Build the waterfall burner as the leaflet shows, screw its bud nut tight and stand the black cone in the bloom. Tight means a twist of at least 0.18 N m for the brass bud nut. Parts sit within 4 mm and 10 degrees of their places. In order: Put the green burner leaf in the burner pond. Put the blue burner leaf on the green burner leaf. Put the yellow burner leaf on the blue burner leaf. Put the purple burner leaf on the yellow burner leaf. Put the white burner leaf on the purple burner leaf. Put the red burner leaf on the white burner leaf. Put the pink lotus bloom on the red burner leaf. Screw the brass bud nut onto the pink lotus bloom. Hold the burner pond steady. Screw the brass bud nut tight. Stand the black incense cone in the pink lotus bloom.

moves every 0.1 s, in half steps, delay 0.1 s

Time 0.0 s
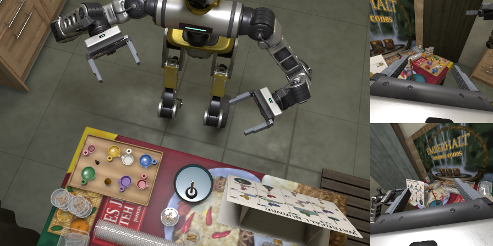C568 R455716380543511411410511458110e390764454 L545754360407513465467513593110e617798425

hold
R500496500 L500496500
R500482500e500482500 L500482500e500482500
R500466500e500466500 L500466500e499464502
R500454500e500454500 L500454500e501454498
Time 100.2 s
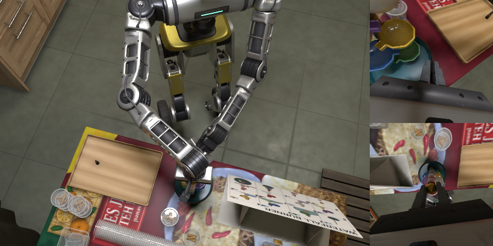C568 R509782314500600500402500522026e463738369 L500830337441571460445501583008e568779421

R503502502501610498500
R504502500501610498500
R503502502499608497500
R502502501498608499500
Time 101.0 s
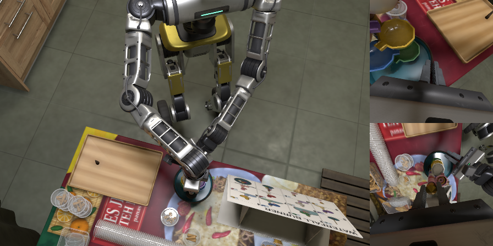C568 R509782314500600499523501597026e464741369 L500830337441571460445501583008e568779421

hold
hold
R504502500500500500512
hold
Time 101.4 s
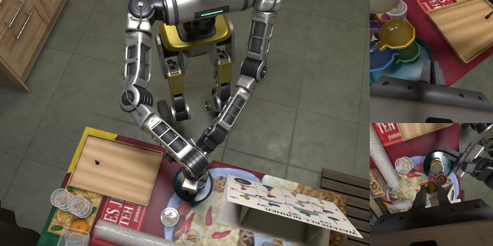C568 R509782314500600499528501596026e464741369 L500830337441571460445501583008e568779421

hold
hold
R498500499500476500500
R498500499500436500500
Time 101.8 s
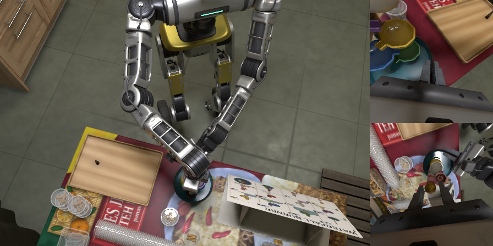C568 R510782314500600499528501596038e465741369 L500830337441571460445501583008e568779421

R500500500500408500500
R500500500500398500500
R500498500500398500500
R498500499500400500500
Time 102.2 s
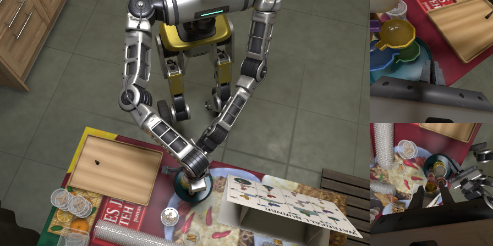C568 R510782314500600499468501595038e464740369 L500830337441571460445501583008e568779421

R498500499500400500500
R500500500500398500500
R500500500500398500500
R500500500500398500500
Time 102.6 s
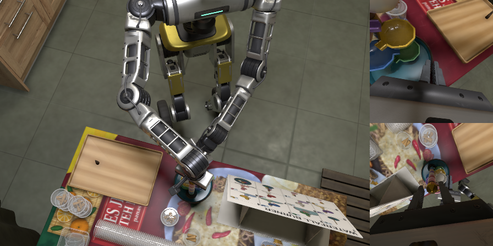C568 R509782314501600500411501545038e463737369 L500830337441571460445501583008e568779421

R500500500500398500500
R500500500500400500500e500498500
R498500499500400500500
R500500500500398500500
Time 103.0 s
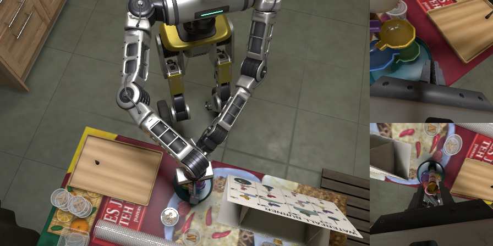C568 R509782314500600500405501470038e463736368 L500830337441571460445501583008e568779421

R500500500500398500500
R500500500500398500500
R500500500500398500500
R500500500500400500500
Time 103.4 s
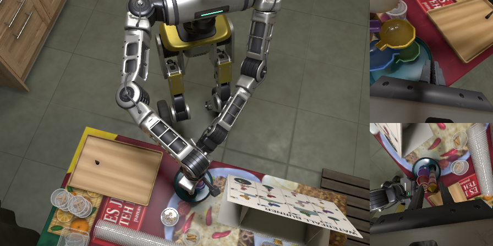C568 R509782314500600501453500412038e463735368 L500830337441571460445501583008e568779421

R500500500500400500500
R498500499500398500500
R498502499500398500500
R500500500500398500500
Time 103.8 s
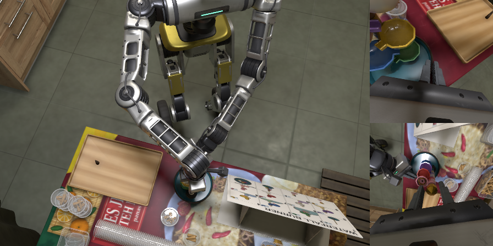C568 R509782314499600500528500404038e462733368 L500830337441571460445501583008e568779421

R500500500500398500500
R500500500500400500500
R500500500500400500500
R500500500500398500500
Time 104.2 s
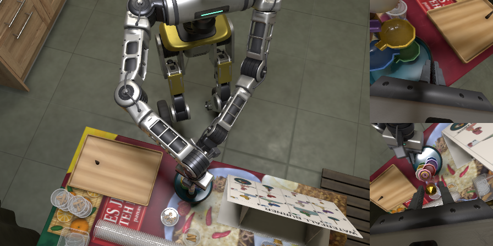C568 R509782314500600500587500450038e462732368 L500830337441571460445501583008e568779421

R498500499502422501500
R500500500502464501500
R502500501500490500500
R500502500
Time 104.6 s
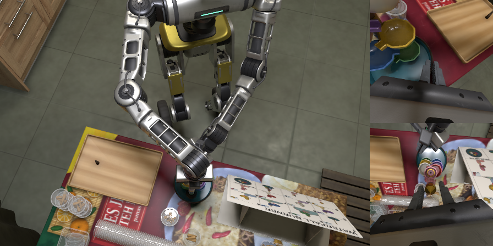C568 R509782314499600500600501503038e462731368 L500830337441571460445501583008e568779421

R498502499500500500463
hold
hold
hold
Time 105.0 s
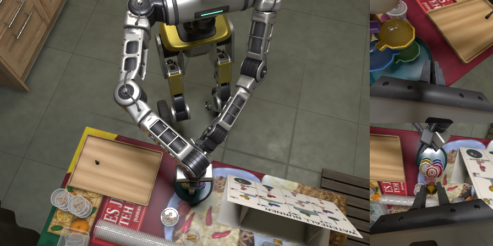C568 R509782314499600500600501504026e461731368 L500830337441571460445501583008e568779421

R503500499500526500500
R503500499500568500500e503510502
R503500499500596500500
R502500501500606500500
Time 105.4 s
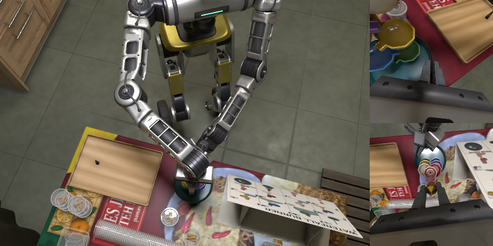C568 R509782314499600500598501480026e462732368 L500830337441571460445501583008e568779421

R500500500500608500500
R500500500500608500500
R500500500500606500500
R502500501500606500500
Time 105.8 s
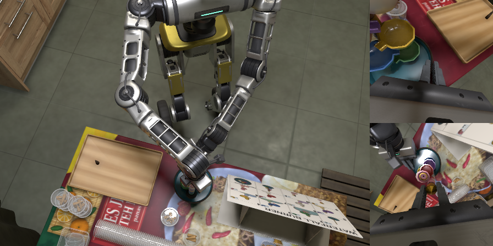C568 R509782314499600500553500415026e462733368 L500830337441571460445501583008e568779421

R502500501500606500500
R502500501500606500500
R502500501501606498500
R502500501501606498500
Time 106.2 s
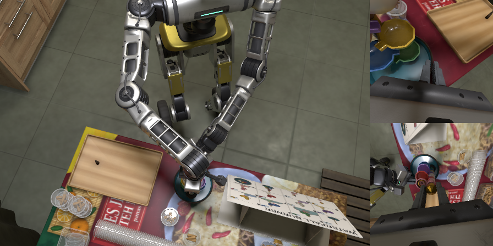C568 R509782314500600500476500403026e462734368 L500830337441571460445501583008e568779421

R502500501501606498500
R502500501501606498500
R503500502501606498500e504510500
R503500502501606498500
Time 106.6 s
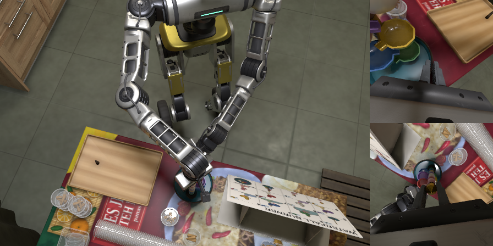C568 R509782314500600500413500451026e462735368 L500830337441571460445501583008e568779421

R503500502501606498500
R503500502501606498500
R503500502501606498500
R503500502501606498500
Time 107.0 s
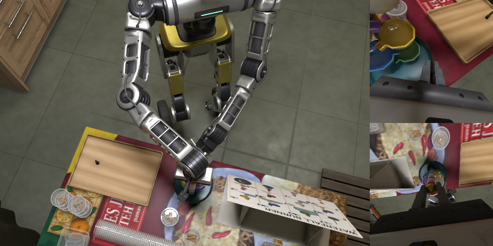C568 R509782314500600500404500529026e463737369 L500830337441571460445501583008e568779421

R503500502501606498500
R503500502499606497500e503516502
R502500501498606499500
R502500501500606500500
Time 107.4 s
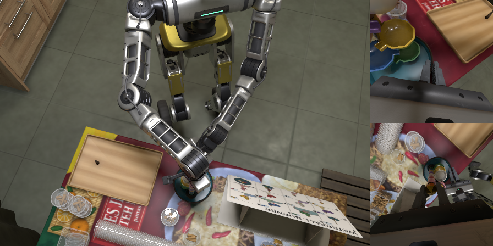C568 R509782314500600500455500589026e464739369 L500830337441570460445501584008e568779421

R502500501501606498500
R502500501501606498500
R503500499500582500500
R504500500500538500500
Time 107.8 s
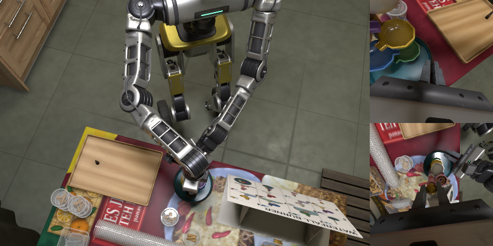C568 R509782314500600499533501594026e464741369 L500830337441571460445501583008e568779421

R503500499501510498500
hold
hold
R504500500500498500512
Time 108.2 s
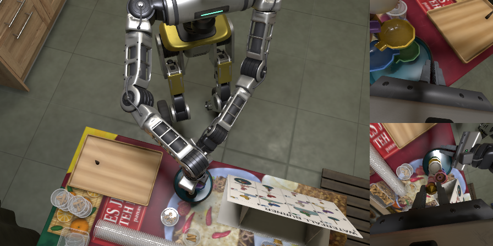C568 R509782314500600499550501587026e465742369 L500830337441571460445501583008e568779421

hold
R503500499
hold
R498500499501476498500
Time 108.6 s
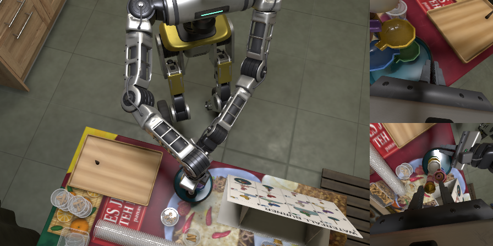C568 R510782314499600499549501587038e465742369 L500830337441571460445501584008e568779421

R500500500501434498500
R498500499500404500500
R500500500500394500500
R500500500500394500500
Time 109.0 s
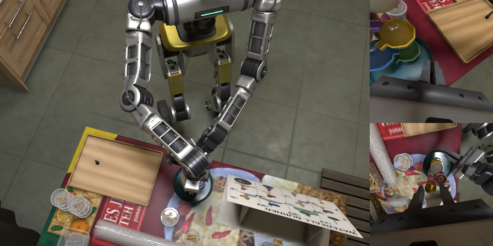C568 R509782314500600500508500600038e464740369 L500830337441571460445501584008e568779421

R500500500500394500500
R498500499500394500500
R498500499500394500500
R500500500500394500500
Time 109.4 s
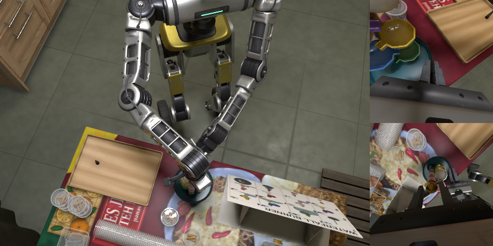C568 R509782314500600500433500575038e464738369 L500830337441571460445501584008e568779421

R500500500500394500500
R500500500500394500500
R500500500498394499500
R500500500500394500500
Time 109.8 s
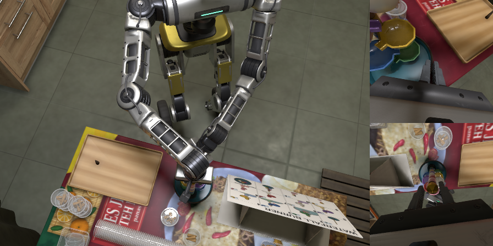C568 R509782314500600500400500503038e463736368 L500830337441571460445501584008e568779421

R500500500500394500500e500500500
R500502500501394498500
R500502500500394500500
R498500499500394500500
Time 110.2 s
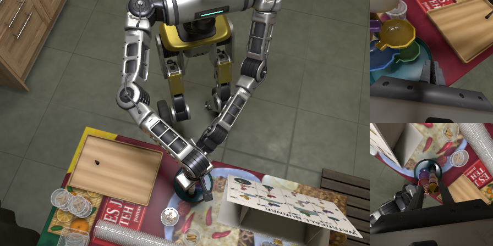C568 R509782314500600500429501430038e463736368 L500830337441571460445501584008e568780421

R500500500500394500500
R500500500500396500500
R500498500500394500500
R498500499500394500500
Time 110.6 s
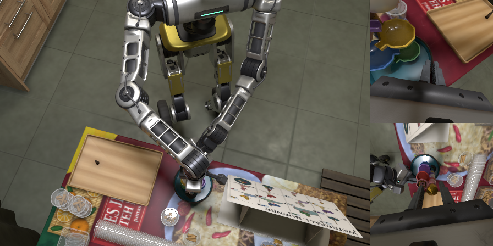C568 R509782314500600500501500400038e462734368 L500830337441571460445501584008e568780421

R500500500500394500500
R500500500500394500500
R498500499500394500500
R498500499500394500500
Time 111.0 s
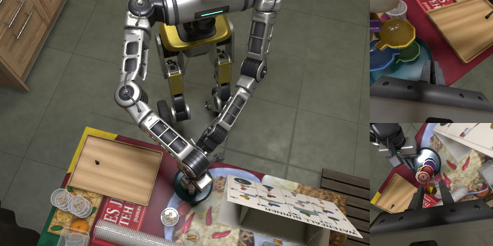C568 R509782314500600500573500432038e462733368 L500830337441571460445501584008e568780421

R500500500500394500500
R500500500502394501500
R500500500502394501500
R502502501500418500500
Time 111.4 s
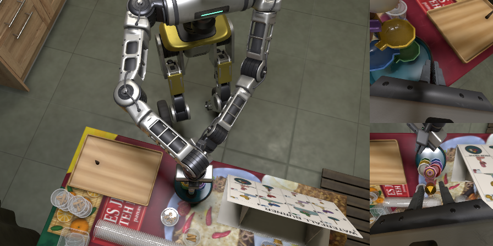C568 R509782314500600500600500506038e461732368 L500830337441571460445501584008e568780421

R500500500500462500500
hold
R501500498500500500500
R501502498500500500463
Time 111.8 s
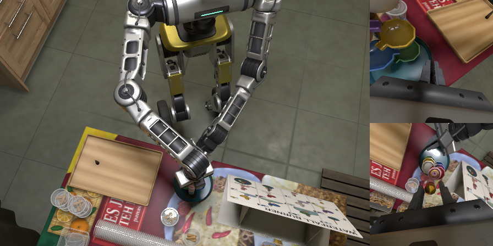C568 R509782314499600500591501542038e461731368 L500830337441571460445501584008e568780421

R500500500
hold
hold
R502500501500526500500
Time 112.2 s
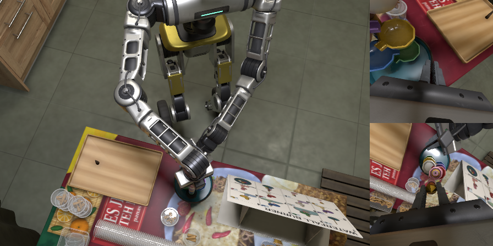C568 R509782314499600500591501542026e462731368 L500830337441571460445501583008e568780421

R502500501500568500500
R502500501500598500500
R502500501500608500500
R502500501500608500500e503512502
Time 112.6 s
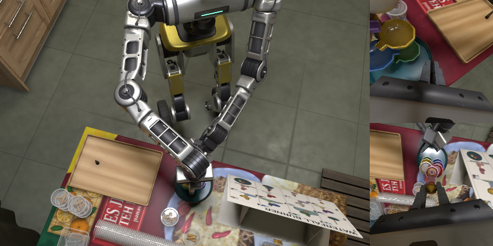C568 R509782314499600500600501499026e462731368 L500830337441571460445501584008e568780421

R502500501500608500500
R502500501501608498500
R502502501501608498500
R502502501500610500500
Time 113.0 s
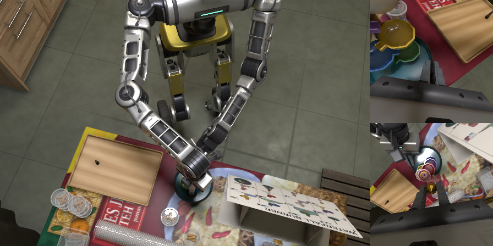C568 R509782314499600500567500426026e462733368 L500830337441571460445501584008e568779421

R502502501500610500500
R502502501500610500500
R500502500501610498500
R500500500501610498500
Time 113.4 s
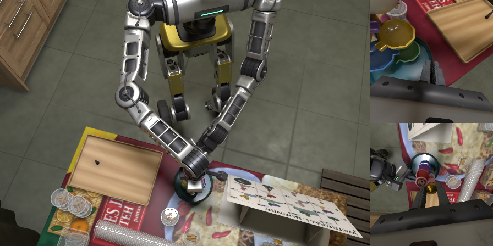C568 R509782314499600500491500400026e462734368 L500830337441571460445501583008e568779421

R502500501501610498500
R502500501500610500500
R502502501502610501500
R501502503503610499500
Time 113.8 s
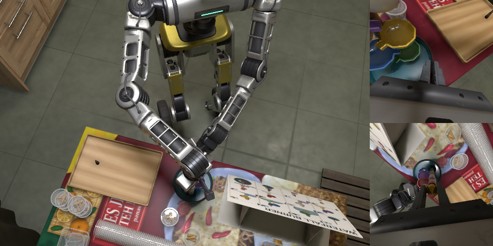C568 R509782314500600500421500439027e462735368 L500830338441571461445501584008e568779421

R502502504501612498500
R503502502500612500500e505518503
R502502501501610498500
R503502499501586498500
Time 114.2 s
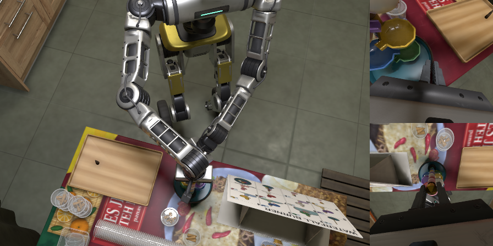C568 R509782314500600500401500517027e463737369 L500829338441571461445501584007e568780421

R501504498500542500500
hold
R503502499
hold
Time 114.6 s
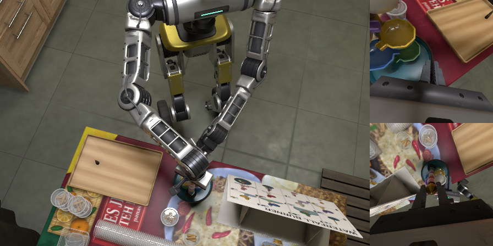C568 R509782314500600500415500553026e463738369 L500829338441571461445501584007e568780421

hold
R503504499501502498515 L498504499502502501511
hold
hold
hold
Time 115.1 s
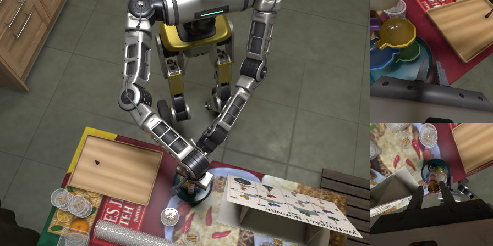C568 R510783314500600500416500554041e464739369 L500830338441571461446500584018e568779420

R498486499 L507488504
R498464499 L522474514
R483454508496504502500 L543458526500496500500
R457460522488512507500 L562446533500494500500e565530540
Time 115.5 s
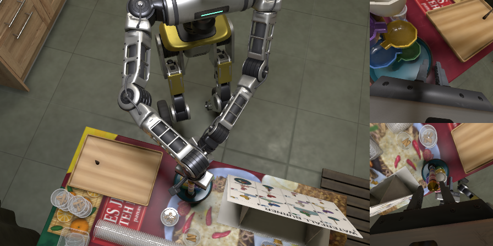C568 R509779314500600500416500554041e464737368 L502827339441571462446500584018e571781422

R431484534482518512497e412504514 L575442539499490502503e567530548
R416516541480522516500e404514523 L582446539499484502500
R412536543482524517500 L586450539499482502500
R409542541484526518500 L589450539499480502500
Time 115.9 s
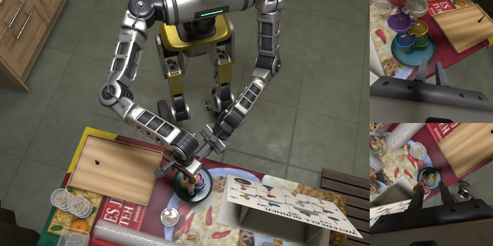C568 R496775321491599488423501564038e447738372 L518815347444570456439501579021e586787432

R408544538482526520497 L590450537499480502503
R408544538482526520500 L590452537500480504500
R409546537484526521500 L590454537500480504500
R408548536486524522500 L592454538499480502500
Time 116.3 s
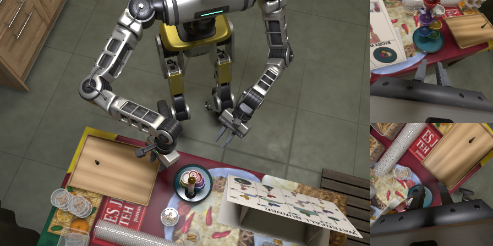C568 R476784329474594478437501577035e430742380 L537804356450568447428500569024e600789443

R409548534488524523500 L593454537499480502504e550492552
R410548532488526523500 L594452535499478502500e547490552
R410550532489526524496 L594454535497478501500e547484552
R408552531489524524500 L594456535497478501500
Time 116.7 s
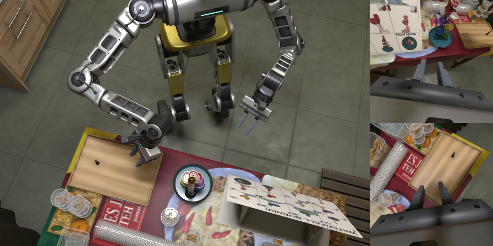C568 R456795337455586475453501588035e419744389 L558793364458567439418500557028e612787455

R409554529491524525500 L594456535499478502504
R412556526493526526500 L597456534499478502500
R415560524494524524500 L598456533499478502500
R422564521493520522500 L598456533497478501500
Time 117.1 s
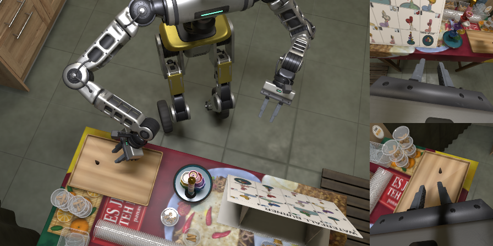C568 R435807343435573480471500596031e415747394 L578783372468566432409500542032e622782467

R438562515495514516497 L600458534497476501504e526468562
R463552505 L600460534497476501500e518472560
R484534502501502503500 L601460532497476501500e513476554
R496514500 L599460531496476502500
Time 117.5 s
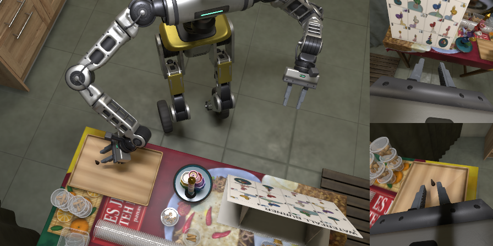C568 R422820346425565485481501598028e415751397 L600774380480564426404500526036e629774480

L588466526497478501504
L568476520498482499500
L542484513500488500500
R500500500 L518494505
